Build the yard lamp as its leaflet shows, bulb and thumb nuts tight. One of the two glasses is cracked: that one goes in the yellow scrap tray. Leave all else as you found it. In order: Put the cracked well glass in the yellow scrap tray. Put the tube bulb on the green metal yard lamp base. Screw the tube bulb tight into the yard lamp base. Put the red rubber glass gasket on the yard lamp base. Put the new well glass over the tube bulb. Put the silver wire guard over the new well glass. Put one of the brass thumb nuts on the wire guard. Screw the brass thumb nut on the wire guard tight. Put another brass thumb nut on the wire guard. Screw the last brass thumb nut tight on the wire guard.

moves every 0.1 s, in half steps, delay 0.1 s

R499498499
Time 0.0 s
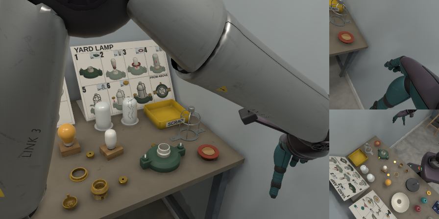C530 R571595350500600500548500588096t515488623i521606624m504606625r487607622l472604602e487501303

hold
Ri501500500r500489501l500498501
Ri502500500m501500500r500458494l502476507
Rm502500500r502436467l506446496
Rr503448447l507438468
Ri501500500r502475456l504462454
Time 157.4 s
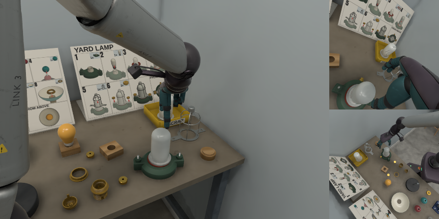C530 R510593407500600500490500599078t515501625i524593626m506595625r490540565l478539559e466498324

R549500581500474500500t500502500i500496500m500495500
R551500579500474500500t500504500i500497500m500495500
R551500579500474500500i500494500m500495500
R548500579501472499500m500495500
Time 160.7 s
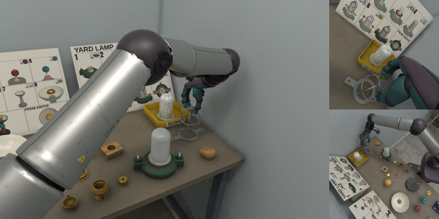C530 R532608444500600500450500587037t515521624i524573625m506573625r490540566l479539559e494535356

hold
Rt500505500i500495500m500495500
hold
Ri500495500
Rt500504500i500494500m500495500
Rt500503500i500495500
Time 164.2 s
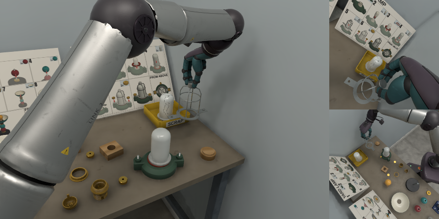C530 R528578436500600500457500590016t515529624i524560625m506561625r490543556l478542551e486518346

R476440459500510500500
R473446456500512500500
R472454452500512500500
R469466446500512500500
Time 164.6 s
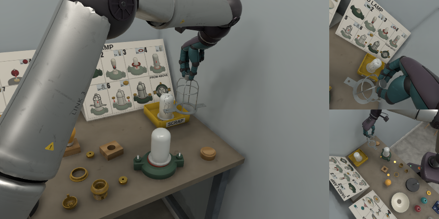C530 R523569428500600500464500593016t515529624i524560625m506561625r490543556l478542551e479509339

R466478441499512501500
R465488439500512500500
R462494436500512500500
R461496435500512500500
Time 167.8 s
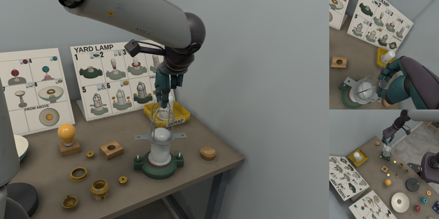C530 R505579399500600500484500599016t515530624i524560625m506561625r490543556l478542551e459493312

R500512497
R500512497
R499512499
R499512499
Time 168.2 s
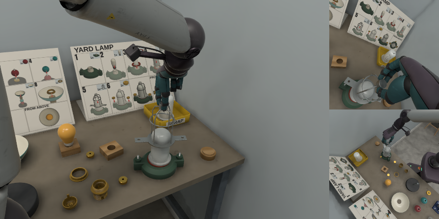C530 R506581399500600500484500599016t515530624i524560625m506561625r490543556l478542551e459494313

R499512499
R500512497
R500512497
R500512497
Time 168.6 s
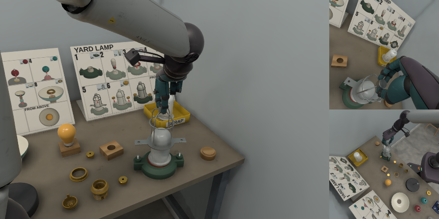C530 R505584399500600500484500599016t515530624i524560625m506561625r490543556l478542551e460494313

R499512499t501514496
R499512499
R499512499
R500512497
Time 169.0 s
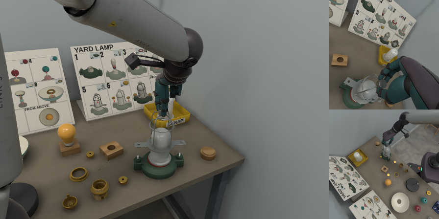C530 R505586399500600500484500599016t515530624i524560625m506561625r490543556l478542551e461494314

R501512499
R501512499
R501512499
R500512497
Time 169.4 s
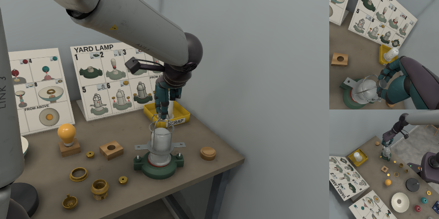C530 R506588399500600500484500599016t515530624i524560625m506561625r490543556l478542551e461494315

R500512497
R499512499
R499512499
R500512497
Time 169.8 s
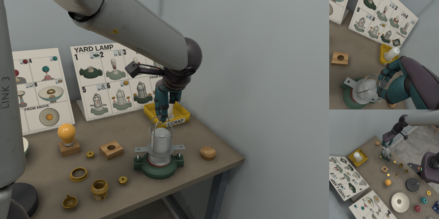C530 R505591399500600500484500599016t515530624i524560625m506561625r490543556l478542551e462495316

R500512497e499502510
R500512497
R499512499
R499512499
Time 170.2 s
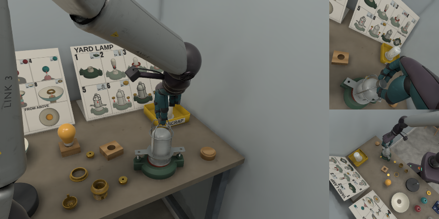C530 R505593399500600500484500599016t515530624i524560625m506561625r490543556l478542551e462495317

R500510497
R500506497
hold
hold
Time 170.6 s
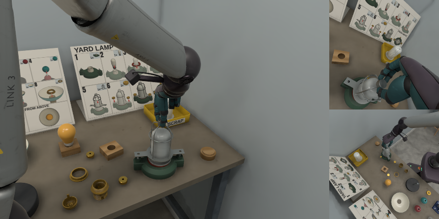C530 R505595399500600500484500599016t515530624i524560625m506561625r490543556l478542551e463495318

hold
R500500497
R500502497
R500504497
R500506497
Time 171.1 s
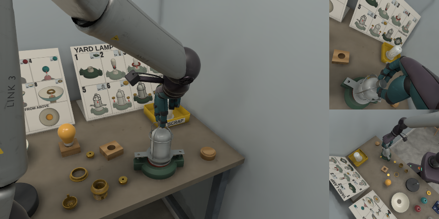C530 R505595399500600500484500599015t515530624i524560625m506561625r490543556l478542551e463495318

R500506497
R500498497
hold
hold
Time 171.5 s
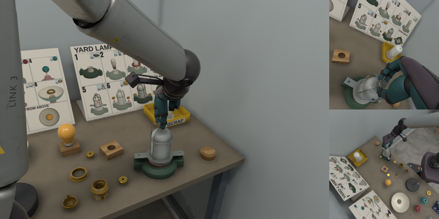C530 R505595399500600500484500599015t515530624i524560625m506561625r490543556l478542551e463495318

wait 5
R499498499500502500500
hold
hold
R500500497
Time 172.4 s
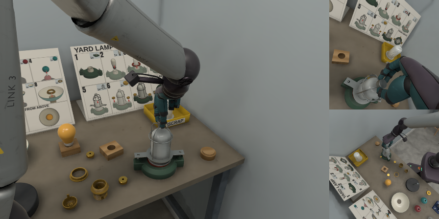C530 R505595399500600500484500599015t515530624i524560625m506561625r490543556l478542551e463495318

R500502497
R500504497
R499506499
R499506499
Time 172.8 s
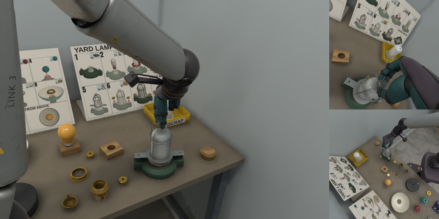C530 R505596399500600500485500599015t515530624i524560625m506561625r490543556l478542551e463495318

R499506499
R500506497
R500506497
R500508497
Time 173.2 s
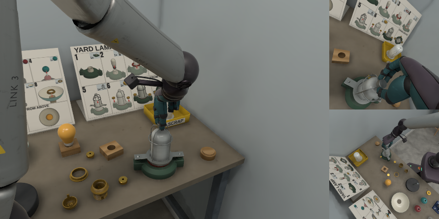C530 R505597399500600500485500599015t515530624i524560625m506561625r490543556l478542551e463496319

R499508499
R500508497
R500506497
R500498497
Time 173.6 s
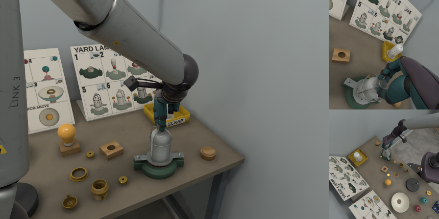C530 R505598399500600500485500599015t515530624i524559625m506561625r490543556l478542551e464496319

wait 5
Rt501508498i499495498m500496498
Rt500501500i500499500m500499500
Rt500498500i500502500m500502500
Rt500497500i500504500m500504500
Rt500493500i500511500m500509500r500499501l500499501
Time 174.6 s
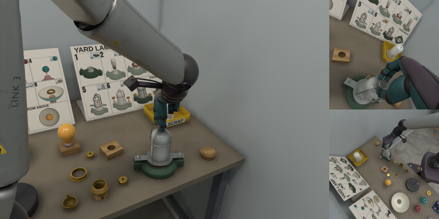C530 R505598399500600500485500599019t515527624i524561625m506562625r490543556l478542551e464496319

Rt500486500i500516500m500514500r500499502l500500503
Rt500490500i500513500r500498506l500499503
Rt500495500i500507500r500499504l501498506
Rm501502500r500497504
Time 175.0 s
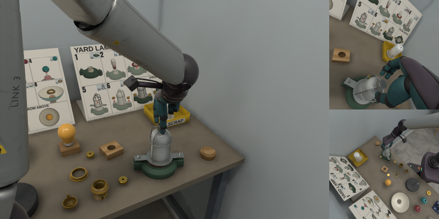C530 R505598399500600500485500599045t514516624i524577625m506576625r490541561l478540555e464496319

Rr500498503l500500503
Rr500499503l500500502
hold
hold
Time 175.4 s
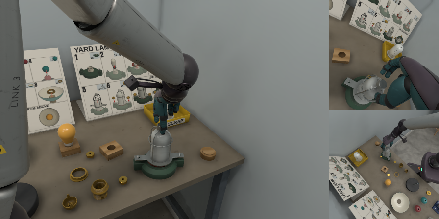C530 R505598399500600500485500599045t514516624i524577625m507577625r490539564l478539559e464496319

R500488497m500501500r500501501l501500501
R499476499t501498500i500502500m500503500r500501501
R496462499r500501501
R487454499500498500500r500500501
R465460501500496500500t500499500r500500501
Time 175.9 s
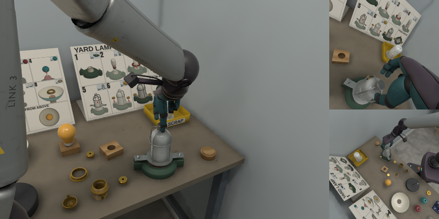C530 R504593399500600500484500599049t515515624i524579625m507579625r490540565l479539560e462495317

R442472507
R419488510500494500500
R411498510500494500500
R407502511500494500500
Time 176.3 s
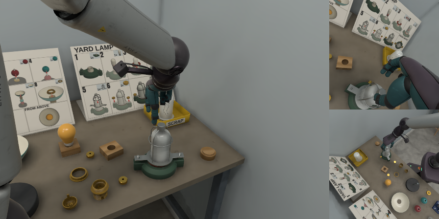C530 R493590400500600500482500598050t515514624i524579625m507580625r490540566l479539560e457493313

R407502511500494500500
R407508511500494500500
R409514508500494500500
R412524508501494501500
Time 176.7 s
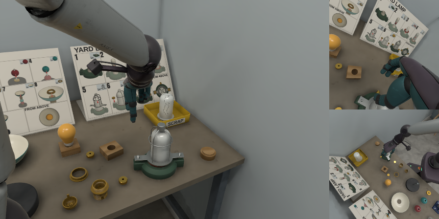C530 R478592402500600500478500598050t515514624i524579625m507580625r490540566l479539560e454493310

R415534508501494501500
R418542508501494501500
R419548510
R419550510500496500500
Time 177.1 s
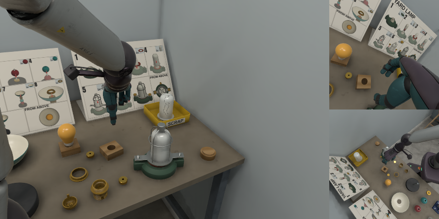C530 R464598404500600500475500597050t515514624i524579625m507580625r490540566l479539560e453493311

R422552510500496500500
R429554508500494500500
R439558507
R455568503
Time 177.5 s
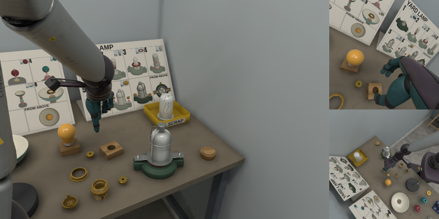C530 R454606406500600500473500596050t515514624i524579625m507580625r490540566l479539560e454494317

R470576501
R486578500
R494576497
R500564494500500500500
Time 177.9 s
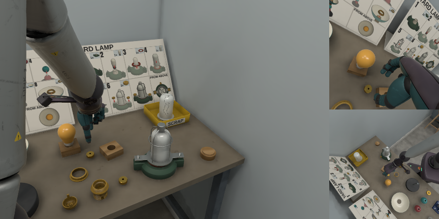C530 R448620407500600500472500596050t515514624i524579625m507580625r490540566l479539560e464499327

R501544496
hold
hold
hold
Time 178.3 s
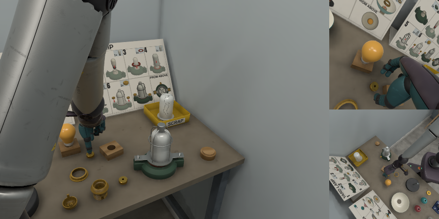C530 R449626406500600500472500596050t515514624i524579625m507580625r490540566l479539560e479504330

hold
hold
Rt500499500i500502500m500499500
Rt500494501i498508501m499490497
Rt500484501i495517501m498471479
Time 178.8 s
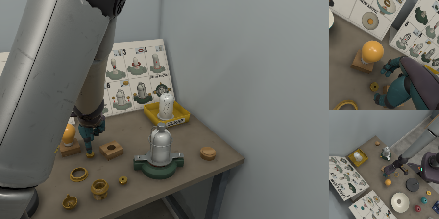C530 R449626406500600500472500596050t515514624i524580626m507579625r490540566l479539560e479504330

Rt500478499i494522499m499466460
Rt500480498i494518497m501478460
Ri495509497m501491474
Rm501499488
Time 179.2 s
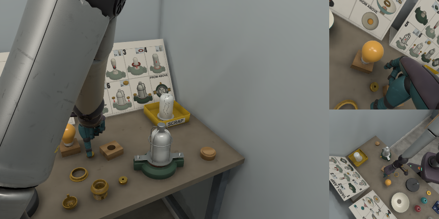C530 R449626406500600500472500596069t515489623i516603625m506544581r490540566l479539560e479504330

Ri499502499m500499494
Rm500500496
hold
hold
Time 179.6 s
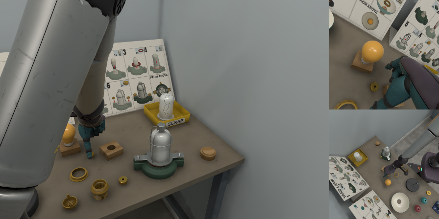C530 R449626406500600500472500596069t515488623i515602625m506543575r490540566l479539560e479504330

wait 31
R500500500t500504501i499500500
R500504500t500509501i500495500
R500508497
R501512496503500500500t500511500i500491500
R501516496t500512500i500488500
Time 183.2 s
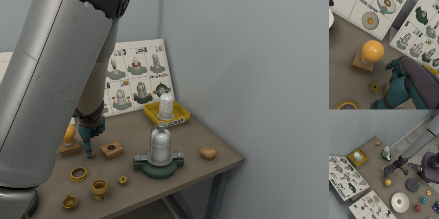C530 R448627406500600500472500596056t515498624i515596625m506543575r490540566l479539560e483506331

R501518496t500513500i500487500
R500520497t500513500i500488500
R497520497t500512500i500488500
R499522499t500504500i500496500m500500499
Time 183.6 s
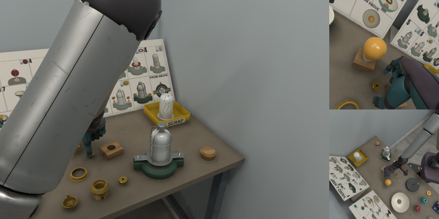C530 R449630406500600501472499596035t515512624i515581625m506543575r490540566l479539560e492512332

R499520499t500501500i500496500e535532513
R501520499t500502500i500497500
R501516499i500496500
R501514499t500504500m500500501
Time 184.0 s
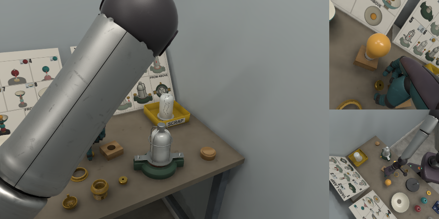C530 R448633406500600501472499596028t515516624i515575625m506543574r490540566l479539560e497517334

R500510497t500502500i500498500
Rt500506499i500493499m500500499r500500499l500500499
Rt500502500i500497500m500501500r500501500l500499500
Rt500507499i500493499m500500498r500500499l500500499
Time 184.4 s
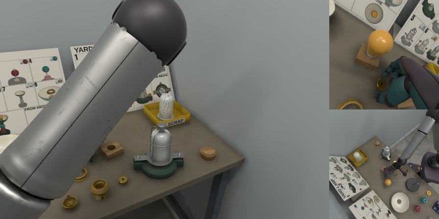C530 R449635406500600501472499596020t515521624i515570625m506543573r490540565l479539559e499519335

Rt500499500i500503500m500500501r500500501l500500501
hold
hold
Rt500503501i500497501
